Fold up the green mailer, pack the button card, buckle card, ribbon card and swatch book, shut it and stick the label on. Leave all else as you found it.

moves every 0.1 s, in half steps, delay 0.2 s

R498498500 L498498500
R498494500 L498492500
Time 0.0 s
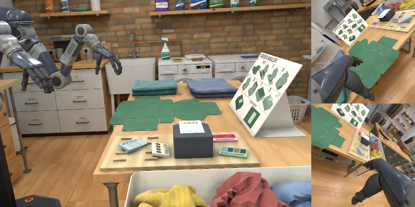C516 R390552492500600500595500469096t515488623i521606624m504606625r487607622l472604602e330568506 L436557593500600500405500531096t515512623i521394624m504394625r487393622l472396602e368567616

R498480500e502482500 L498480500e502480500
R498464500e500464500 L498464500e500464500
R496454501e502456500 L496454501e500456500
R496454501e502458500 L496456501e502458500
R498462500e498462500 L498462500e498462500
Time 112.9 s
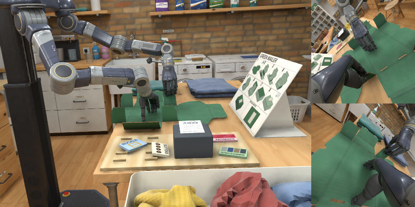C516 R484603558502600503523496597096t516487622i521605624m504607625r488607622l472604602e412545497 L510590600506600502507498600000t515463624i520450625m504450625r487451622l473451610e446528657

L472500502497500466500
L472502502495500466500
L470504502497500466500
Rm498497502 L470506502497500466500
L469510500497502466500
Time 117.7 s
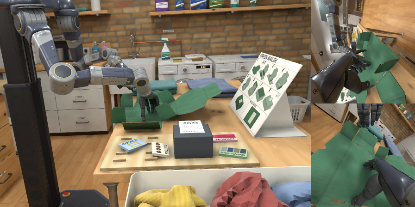C516 R484603558502600504523496597096t516487622i521605624m504606626r488607622l472605602e412545497 L463579603566575496504503600036t515479624i521428625m504428625r487428622l473427610e381557682

L492560502e514478528
L500536498e508492511
Le502498502
hold
hold
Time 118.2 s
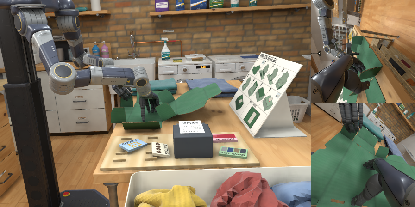C516 R484603558502600503523496597096t516486622i521605624m504606625r488607622l472604602e412545497 L457592603564577495504503600036t515479624i521428625m504428625r487427622l473426610e379551691

hold
Rm499496502
Lt500494500i500503500m500505500r500505500l500504500
hold
Lt500495500i500503500m500505500r500505500l500504500
Lt500496500i500503500m500505500r500505500l500504500
Lt500496500i500503500m499505500r500505500l500505500
Lt500496500i500503500m499505500r500505500l500505500
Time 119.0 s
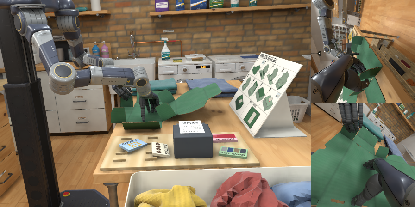C516 R484603558502600503523496597096t516487622i521605624m504606625r488607622l472604602e412545497 L457592603564577495504503600027t515474624i521431625m505433625r487432622l473430610e379551691

Lt500496500i500503500m500505500r500505500l500506500
Lt500496500i500503500m500505500r500505500l500506500
Lt500496500i500503500m500505500r500505500l500506500
Lt500496500i500503501m500505500r500505500l500506500
Lt499496500i500503501m500505500r500505500l500506500
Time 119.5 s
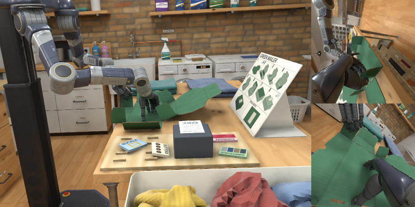C516 R484603558502600503523496597096t516487622i521605624m504606625r488607622l472604602e412545497 L457592603564577495504503600014t515468624i521435625m504441625r487441622l473438610e379551691

Lt499496500i500505500m500505500r500505500l500505500
Lt500496500i500507500m500504500
Lt500500499i500506500m500501500
Lt500500499i500506499
Lt500493499i500503499m500503499r501502499l500504500
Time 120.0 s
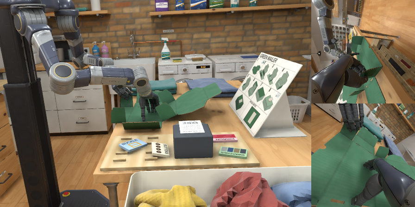C516 R484603558502600503523496597096t516487622i521605624m504606625r488607622l472604602e412545497 L457592603564577495504503600003t515463625i521442626m504447626r487448622l473447610e379551691

Lt502481494i500507496m501506497r501503499
Lt503471488i499512495m501509496r501504498
L502502500t504469485i499513494m501510495r501505498
hold
Lm501510494
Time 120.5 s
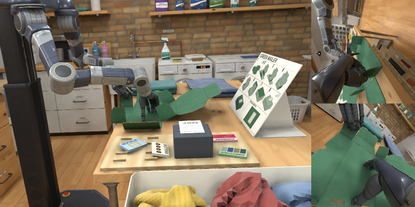C516 R484603558502600503523496597096t516487622i521605624m504606625r488607622l472604602e412545497 L457592603564577495504503600000t515461624i520448624m504448626r488448622l473451610e379550691

L502502498
hold
hold
Rt503505501
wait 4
L510498498502498508500
L520494498502498518500
L526492497501500526500
L526492497502500532500
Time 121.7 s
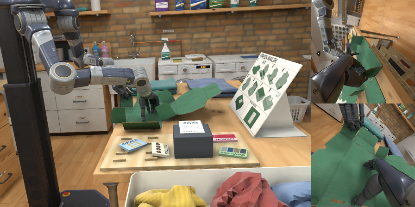C516 R484603558502600503523496597096t516487622i521605624m504607625r488607622l472605602e412545497 L457592603562578496504502600000t515461624i521449624m506448625r488448622l473451610e381551690

L528494498503498534500
Rm499495502 L530494498500498533500
L530496498500500533500
L530498498503500534500
L532500498503498534500
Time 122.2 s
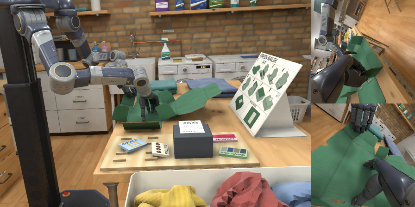C516 R484603558502600503523496597096t516487622i521605624m504607625r488607622l472604602e412545497 L462590602537593497503501600000t516461624i521449624m506448625r488448622l473451610e397552687

L532502498502498532500
L533504500502498532500
Rm500495501 L532504498502498532500
L530506498500498522500
L526508499500498512500
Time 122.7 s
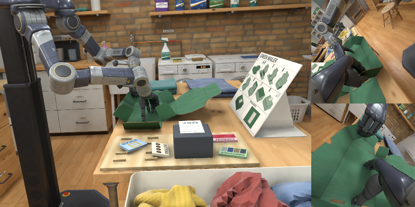C516 R484603558502600503523496597096t516487622i521605624m504607625r488607622l472604602e412545497 L467590602505600500504500600000t516461624i521449624m506449625r488448622l473451610e416546683

L524508499i499511495m499510495r501506497
Rm499495502 L524508497500498500500
L524510497
Rm499495503 L524512499
L524514499
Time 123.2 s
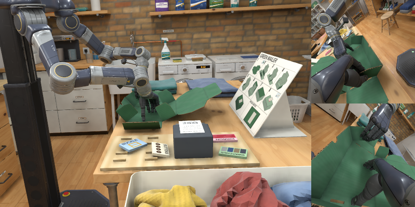C516 R484603559502600503523497597096t516486622i521605624m504606625r488607622l472604602e413545497 L472592601492600500504500600000t516461624i520449624m504448626r488448622l473451610e424543678

L522516500
L522516500r500502499
L520518500
L518518500
L518520500
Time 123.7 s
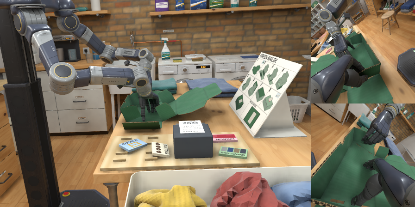C516 R484603558502600503523496597096t516486622i521605624m504606625r488607622l472604602e412545497 L476595601492600500504500600000t517460624i520448624m503447626r488451621l473451610e426543676

L516520499
L514520499t501472486m502513493
hold
hold
L506506501m498514492
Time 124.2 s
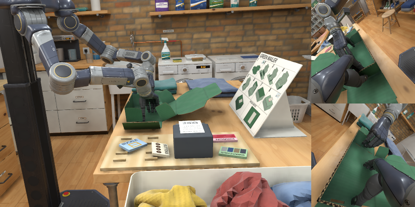C516 R484603558502600503523496597096t516486622i521605624m504606626r488607622l472604602e412545497 L479598601492600500504500600000t517459624i520448624m505447627r488452620l473451610e428543674

Rm499496501
Rt502505501
hold
L506506501t501472486m503513493
L506510501
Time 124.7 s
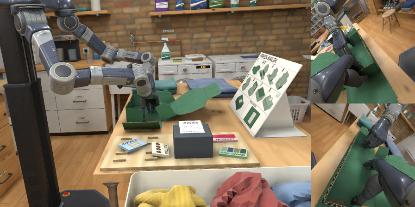C516 R484603559502600503523496597096t516486622i521605624m504606625r488607622l472605602e412545497 L479599601492600500504500600000t516460624i520448624m502447627r488452620l473451610e427543674

hold
L504510501
hold
Rm499495502
hold
Lt500472487m503514492
hold
L504512501
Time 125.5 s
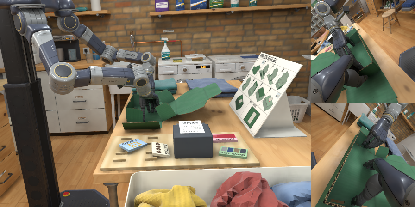C516 R484603559502600503523497597096t516486622i521605624m504606625r488607622l472604602e412545497 L479599601493600500503500600000t516459624i520448624m502447627r488452620l473451610e427543674

hold
Rm499495503
R502500500500500500500t501512504i500494501m499493501r500497500l500498501
R500488500498500502500t500522503i500484501m500487500r500488500l501491504
R500474502499502504500t499519502i500485501m501489499
R498454502i500488500m501489500r500490499
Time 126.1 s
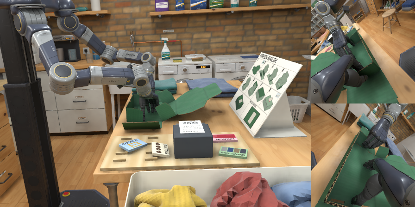C516 R484603558502600503523497597096t516490623i521603625m503605626r488606622l472604603e412545497 L479600601493600500503500600000t516460624i520448624m505447626r488452620l473451610e427544674

R498438500t499508499i500488500m500488500r500489500l500492503
R505424493500498500500t499509500i500489500m500488500r500489500l500485503e517468480 Lt499472486m500515491
R513418483500494500500t500510500i500488500m500488500r500488500l500481502e526458478
R527430462498490500500t500508500i500495500m500489500r500488500
R542450443496484503500t500502500i500496500m500495500r500494500 Li500511495m502514492
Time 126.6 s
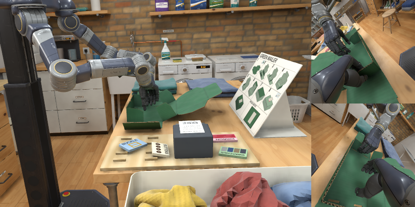C516 R485589558501600502523497597054t515513624i521580626m504584625r488586622l472588609e414540494 L480600601493600500503500600000t515459624i520448624m504447626r488452620l473451610e427544674

R550466431497480505500t500502500i500498500m500496500r500495500 L502512502
R552476431496480503500t501509498i500493499m500497499r500497500
R532486455496488501500t500501500i500499500m500498500 Li500510496m496516490
R509494486498496500500t500499500
hold
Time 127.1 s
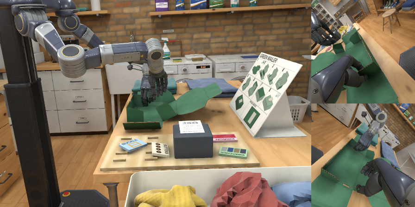C516 R496576543499600500508500600035t515522624i521571625m504573625r488574622l472575609e426528493 L480600600493600500503500600000t516460624i521448624m509447626r488452620l473451610e427544674

Lt500473487i499510496m499515491
hold
hold
R500502500 Lt501473487m498516491
R500504500
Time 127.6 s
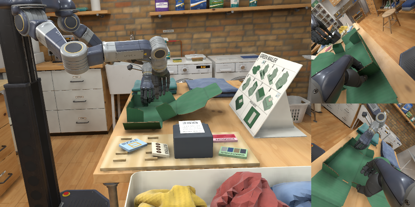C516 R497575541499600499506501600036t515521624i521572626m504572625r488573622l472575609e427526494 L480600601493600500503500600000t515459624i522447625m507447626r488452620l473451610e427544674

hold
hold
R504512497
R509524496
R512528498
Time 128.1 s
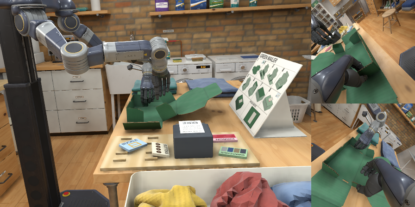C516 R497576541499600499506501600036t515521624i521572626m504572625r488573622l472575609e427526494 L479600601493600500503500600000t515459624i522447625m506447626r488452620l473451610e427544674

R512526500
R508530498e508498511 Lt502473487
R502532500
R498534498
R498532500
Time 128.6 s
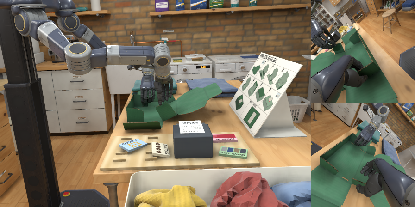C516 R500583540498600499506501600036t515521624i521572626m504572625r488573622l472575609e429527497 L479600601493600500503500600000t515459624i522447625m506447626r488452620l473451610e427544674

R500518500
hold
R498500500
Lt503473487
Rt500503500i500495500m500496500r500495500l500495500
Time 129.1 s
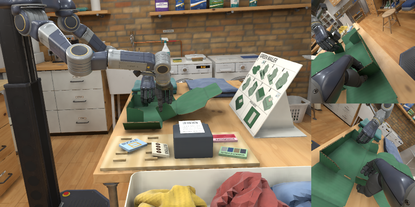C516 R500589540498600499506501600036t515521624i521572626m504572625r488573622l472575609e429529499 L479600601493600500503500600000t515459624i522447625m506447626r488452620l473451610e427544674

Rt500504500m500495500l500494500
Rt500504500i500494500m500495500r500495500l500494500
Rt500504500i500494500m500495500r500495500l500495500
Rt500504500i500494500m500495500r500495500l500495500
Rt500504500i500494500m500495500r500494500l500495500
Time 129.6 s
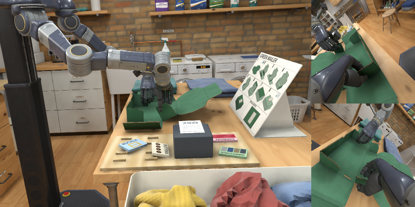C516 R500589540499600499506501600027t515525624i521567626m504567625r488568622l472569609e429529499 L480600601493600500503500600000t515459624i522447625m506447626r488452620l473451610e427544674

Rt500504500i500494500m500495500r500494500l500495500
Rt500504500i500494500m500495500r500494500l500495500
Rt500504500i500494500m500494500r500494500l500495500
Rt500504500i500493500m500494500r500494500l500495500 Lt504473487
Rt500504500m500494499r500494500l500495500
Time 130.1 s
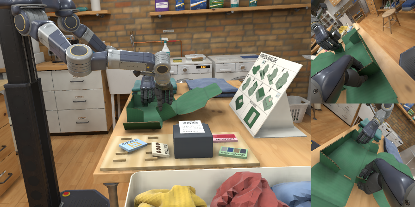C516 R500589540499600499506501600013t515531624i521557626m504559626r488559622l472561609e429529499 L480600601493600500503500600000t515459624i522447625m506447626r488452620l473451610e427544674

Rt500505500m500495499l501495500
Rt500505500m500497500
Rt500505498i500495498m500499499r500495499l500494500
Rt501516494i499488496m500497498
Rt503527488i498484493m501494496r501495498
